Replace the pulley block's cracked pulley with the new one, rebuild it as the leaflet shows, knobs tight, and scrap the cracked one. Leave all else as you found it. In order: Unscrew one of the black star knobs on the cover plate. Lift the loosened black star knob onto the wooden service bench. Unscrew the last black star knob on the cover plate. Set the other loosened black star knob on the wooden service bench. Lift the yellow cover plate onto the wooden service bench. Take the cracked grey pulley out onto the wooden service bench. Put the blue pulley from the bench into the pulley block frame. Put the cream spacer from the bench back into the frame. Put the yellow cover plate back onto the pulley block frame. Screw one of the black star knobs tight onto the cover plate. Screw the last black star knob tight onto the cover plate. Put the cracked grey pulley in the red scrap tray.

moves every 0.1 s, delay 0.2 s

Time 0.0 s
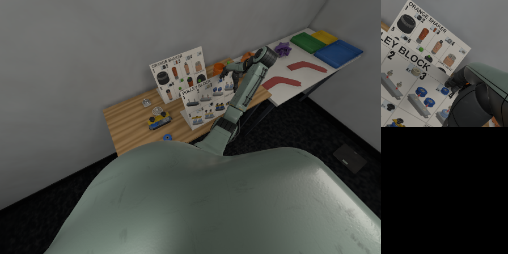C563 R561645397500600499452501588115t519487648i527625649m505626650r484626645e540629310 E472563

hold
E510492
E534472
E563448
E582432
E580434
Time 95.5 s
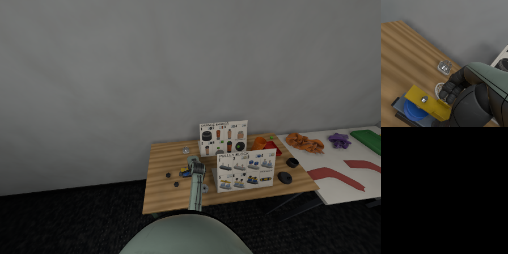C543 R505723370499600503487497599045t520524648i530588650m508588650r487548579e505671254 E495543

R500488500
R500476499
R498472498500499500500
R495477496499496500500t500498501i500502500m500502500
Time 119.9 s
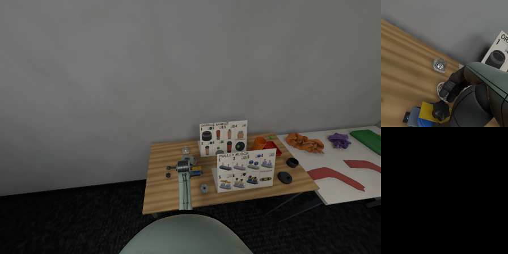C543 R494719369500600499515501599051t519521649i531591650m508591650r487549579e502671254 E495543

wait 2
R500486500
R499473499
R496471499500498500500
R492477499500495500500
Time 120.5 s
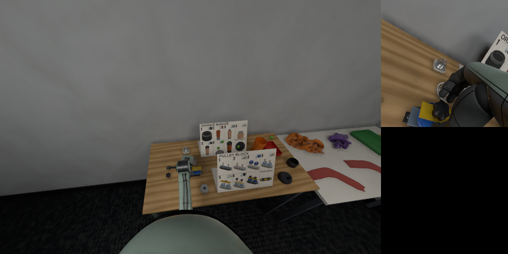C543 R494713369499600499515501599050t519521649i531591650m508591650r487549580e502671254 E495543

R483489498500489500500
R473502497500483500500
R463509495500477500500
R455511494500473500500
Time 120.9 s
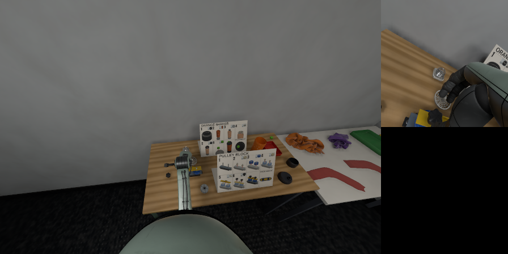C543 R487708368500600499499501600050t519521649i531591650m508591650r487549580e502671255 E495543

R453512494500473501500
R455512494500474501500
R465518495500479501500
R476525497500485501500
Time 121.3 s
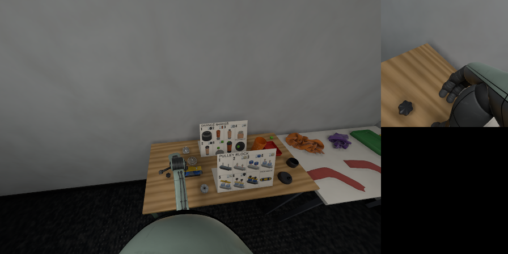C543 R469712365501600499464501593050t519521649i531591650m508591650r487549580e501671257 E495543

R486529498499491501500
R494528499
R499522500500499501500
R501513500
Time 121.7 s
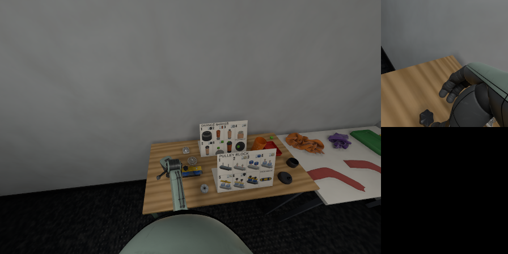C543 R460725364501600498446502584050t519521649i531591650m508591650r487549580e500670258 E495543

R501505500
hold
R500500500
hold
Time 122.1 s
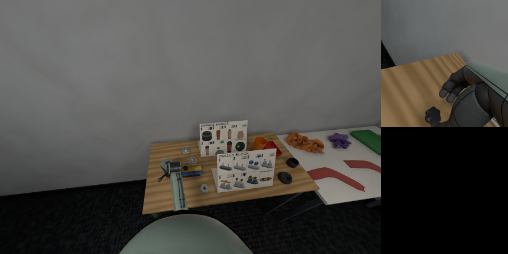C543 R460728364500600498446501584050t519521649i531591650m508591650r487549580e500670258 E495543

R500502500t500502500i500498500m500499500
R501508500t500503500
R501515500t501511498i499494499m500495499r500500498
R501519500501501500500t500502500i500498500m500498500r500499500
R500519501t500505499i500496499m500497499r500500499
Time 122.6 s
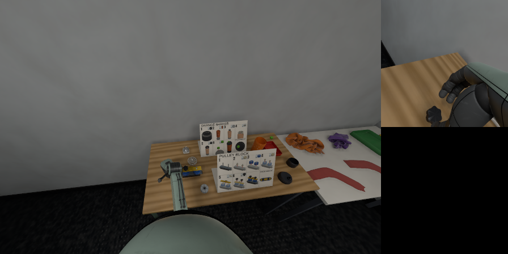C543 R460731364500600499446501584047t519523649i531589650m508590650r487549580e500670258 E495543

R500515500500500500500t500496501i500501500m500500501r500500501
R500511500
R501506500m500501501
hold
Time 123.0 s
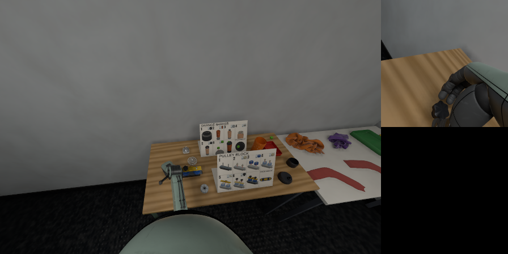C543 R460739364500600499446501584042t520526649i530586650m508587650r487548579e500670259 E495543

hold
Rt500502500i500499500m500498500
Rt500506500i500496500m500494500
Rt500509500i500492500m500491500
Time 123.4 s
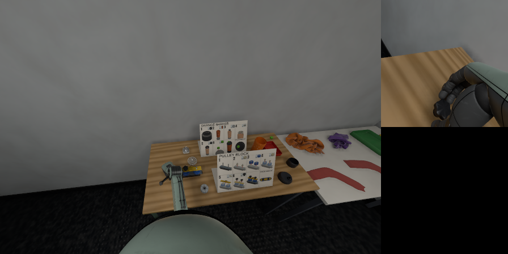C543 R461739364500600499446501584041t520526649i530586650m508586650r487548580e500670259 E495543

Rt500511500i500490500m500490500
Rt500501500i500494501m500498500
Rt500508498i500499499m500496498r500500499
Rt501519494i499495497m499492496r500500496
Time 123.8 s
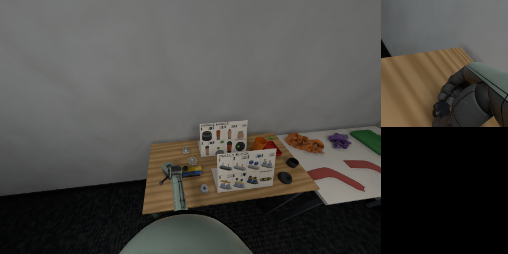C543 R460739364500600499446501584031t520530649i531580651m508580651r487548580e500670259 E495543

Rt502523493i499493497m499491496
Rm499490496r500500496
Rt502521494i498489498m500488496r500500497
Ri498488497m500487495r500500497
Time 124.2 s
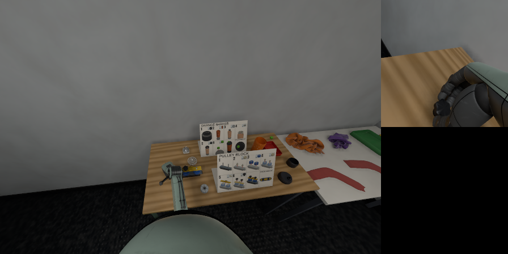C543 R461739364500600499446501584028t520533648i531581650m508581650r487548575e500670259 E495543

R500498500t501521494r500501497
R500496500t501522494r500501497
R500491500t501523493r500501497
R500487500i499488497r500501497
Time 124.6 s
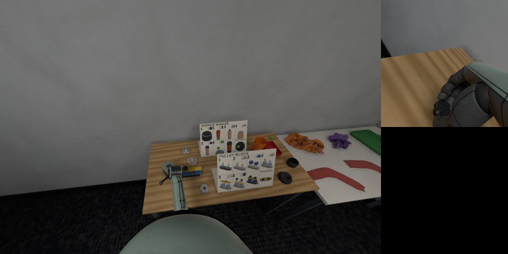C543 R461738364500600499446501584028t520533648i530581650m508580650r487549571e500670258 E495543

R500486499t502524493
R500487499
Rr500502499
R500498500
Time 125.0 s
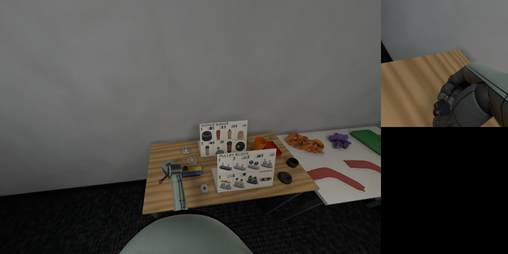C543 R460732364500600499446501584028t520533648i531581650m508580650r487550568e500670258 E495543

hold
hold
R501486501
R501470501
R505458501500499500500
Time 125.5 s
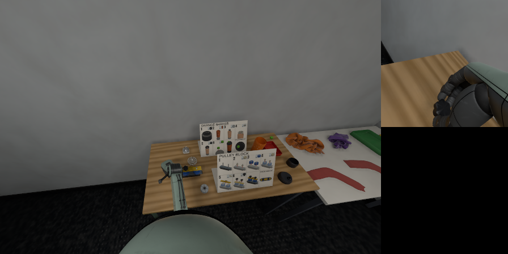C543 R461731364500600499446501584028t520533648i531581650m508580650r487552568e500670258 E495543

R511454502500498500500
R521461504499496500500
R532472505499494500500
R543484506499492500500
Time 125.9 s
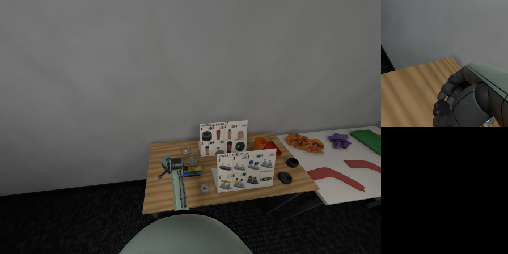C543 R464713365500600500444500583028t520533648i531581650m508580650r487552568e501670260 E495543

R551494506499491500500
R555499506500490500500
R556498506500490499500
R556498507499490499500
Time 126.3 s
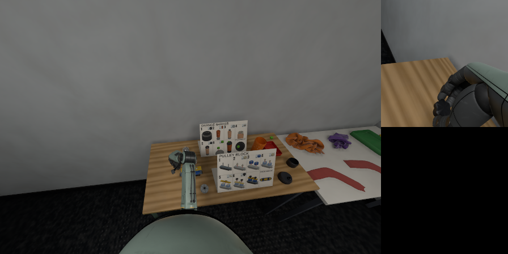C543 R484707367500600499434500575028t520533648i531581650m508580650r487552568e505669265 E495543

R553498508499490500500
R546502507500492500500
R537506506500494499500
R522513504499496499500
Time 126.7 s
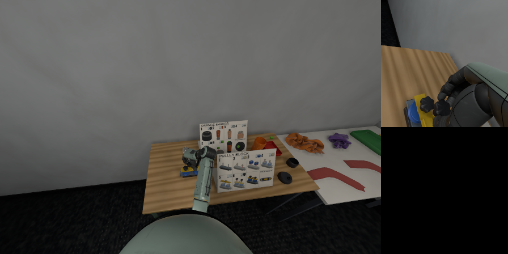C543 R507707370499600500424500565028t520533648i531580650m508580650r487552568e513666274 E495543

R509519501
R502518500500500499500
R500512500
R500505499
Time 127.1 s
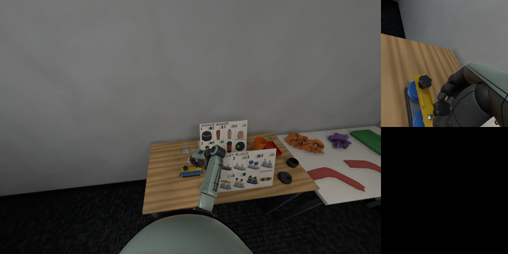C543 R516714372500600499421501561028t520533648i531580650m508580650r487552568e516665277 E495543

hold
hold
hold
R499502500
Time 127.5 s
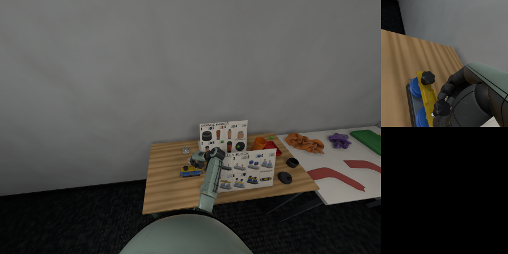C543 R516715372500600499421501561028t520533648i531580650m508580650r487552568e515665277 E495543

R499504500
R499506500
R500507500i498487497
hold
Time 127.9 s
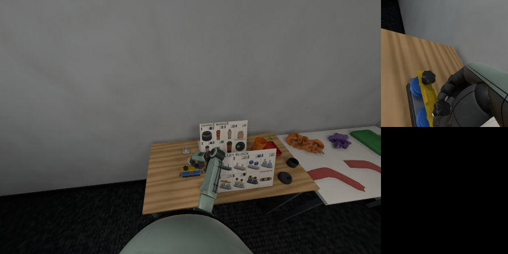C543 R516717372500600499421501561028t520533648i531580650m508580650r487552568e515665277 E495543

R500501500
hold
hold
R500500500500516500500t504535487i497482494m500482493
R500501500500532499500t505539484i497480493m499480492
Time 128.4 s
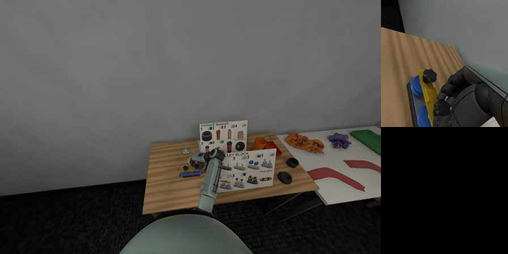C543 R516718372500600499421501561028t520533648i531580650m508580650r487552568e515665276 E495543

R499500499500537499500t505540484i497479493m499479492
R499500499501536500500m499480492
R500500500501533500500
R500500500500531499500
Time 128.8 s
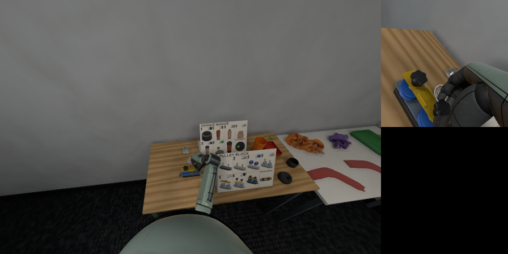C543 R515718372500600499461501592027t519533648i531579650m508579650r487552568e510669264 E495543

R500500500500530499500
R499500499500528500500t504537486i497481494m499482493
R500500501499520500500t502519495i498491498m500491497
R500501505496509500500t501500500i500499500m500499500
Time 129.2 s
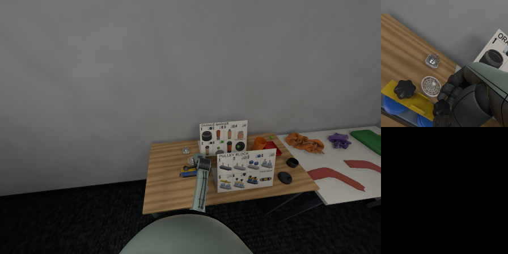C543 R515718372499600499505501600027t520533649i531580650m508579650r487552568e506671257 E495543

R501503508492502501500t500499500i500501500m500501500
R502505511489500501500
R502507514487499501500t500503499i500502500m500502500
R502507515487499502500t500504499i500503500m500502500
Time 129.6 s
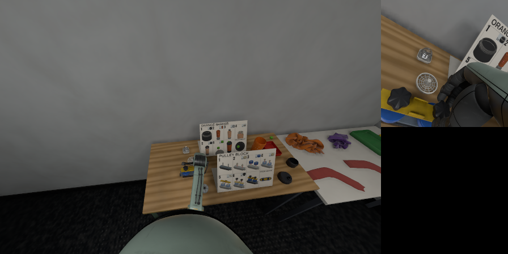C543 R516720375498599486513514598037t519524650i531580650m508580650r487552568e507669266 E495543

R498505514490500502500t501505499i500506500m500505500r500499501
R493503513t501506498i500509500m500508500r500498505
R490501514t502507498i500511500m500510500r500497508
R491500516t502508499i500511500m500511500r500497508
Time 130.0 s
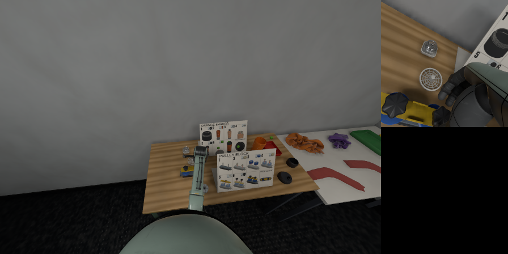C543 R514721378496596474513527596057t518511649i531588650m508587650r487550571e507665278 E495543

R496499518t501511499i499506500m500507500r500499506
R503499518t499512499r500500504
R509499515t496512499
R513499511
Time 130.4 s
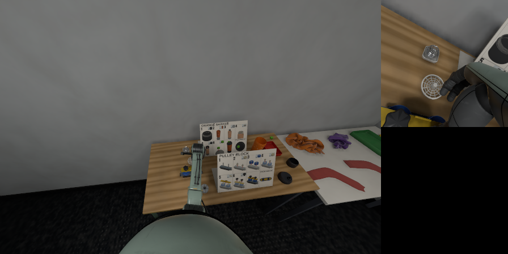C543 R513721384496597474513526596060t526517648i530596650m508595650r487549579e508663283 E495543

R516499505t491506500
R516500499t489501500
R514501494t492497501
R512501490t493493501
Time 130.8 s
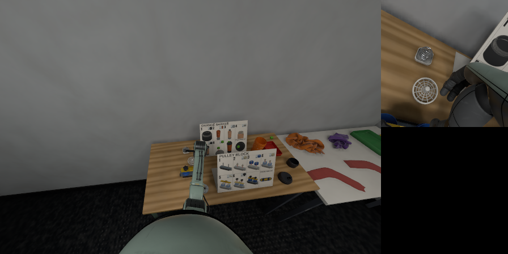C543 R517721386496597475514526596049t521527647i530596650m508596650r487549579e509662286 E495543

R507501487t496490501
R503501484t499488501
R498501484t502487501
R493501485t504487501
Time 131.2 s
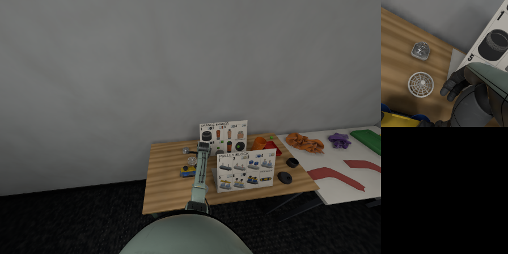C543 R521721382496597475513525596052t513524648i530596650m508596650r487549579e510663282 E495543

R489501489t507489501
R485501494t509493500
R484501500t509497500
R485500504t508502500
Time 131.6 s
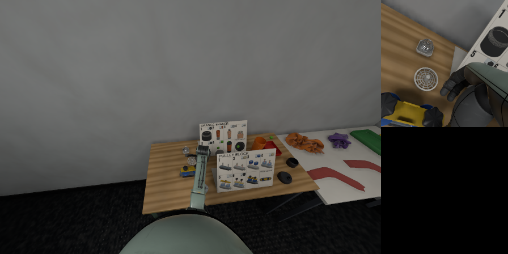C543 R517721378496597475513525596067t515510648i530596650m508596650r487549579e508665277 E495543

R488500508t507505501
R492500512t504508501
R496499514t502509500
R501499515t500510500
